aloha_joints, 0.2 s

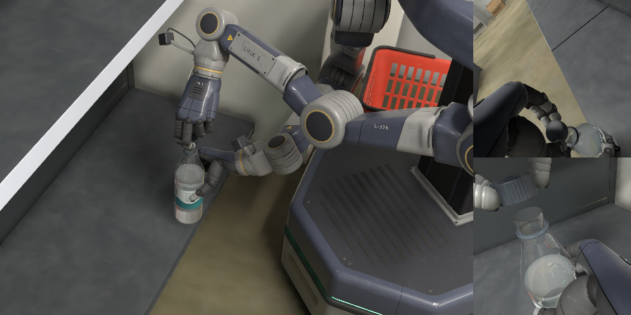R joints -64 -22 28 103 -50 -72 149, 438 -232 122, 76 10 -64, 15 -99 2, 54, tips 15 13 124, 21 80 125, 4 84 125, -13 82 122, -28 79 109. L joints -60 73 -14 25 -22 -110 104, 429 -230 270, -1 0 -100, -68 -74 0, 22, tips 15 -26 124, 23 -64 125, 6 -64 125, -11 -43 56, -22 -42 51. Torso joints 30. Camera 776 730 1224, -30 -64 -70, -92 39 4
[-1.048, 1.280, -0.244, 0.432, -0.388, -1.920, 1.823, 0.23, 0.015, -0.026, 0.124, 0.023, -0.064, 0.125, 0.006, -0.064, 0.125, -0.011, -0.043, 0.056, -0.022, -0.042, 0.051, -1.113, -0.390, 0.491, 1.806, -0.879, -1.255, 2.604, 0.56, 0.015, 0.013, 0.124, 0.021, 0.080, 0.125, 0.004, 0.084, 0.125, -0.013, 0.082, 0.122, -0.028, 0.079, 0.109, 0.030]

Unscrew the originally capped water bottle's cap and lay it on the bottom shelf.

[-1.047, 1.279, -0.245, 0.432, -0.388, -1.919, 1.824, 0.08, 0.017, -0.049, 0.117, 0.022, -0.053, 0.121, 0.005, -0.052, 0.120, -0.010, -0.043, 0.056, -0.022, -0.042, 0.051, -0.967, -0.365, 0.402, 1.810, -0.911, -1.209, 2.561, 0.40, 0.019, 0.052, 0.113, 0.020, 0.059, 0.122, 0.004, 0.071, 0.122, -0.012, 0.076, 0.121, -0.028, 0.079, 0.109, 0.030]
